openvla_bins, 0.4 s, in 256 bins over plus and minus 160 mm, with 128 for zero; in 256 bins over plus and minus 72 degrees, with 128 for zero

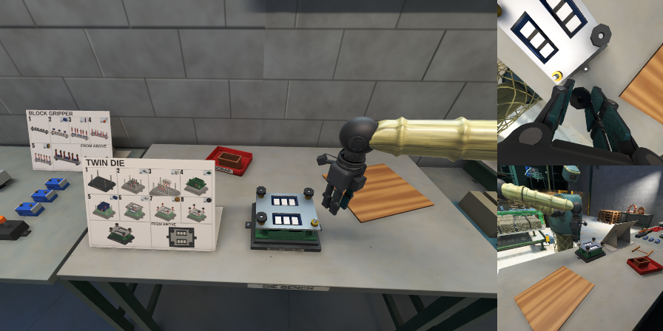R 259 111 642, 1 78 62, 86 -32 39, 31. Base. Camera 659, 0 -79 -62

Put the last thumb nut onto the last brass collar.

101 140 114 128 110 114 45 128 128 128
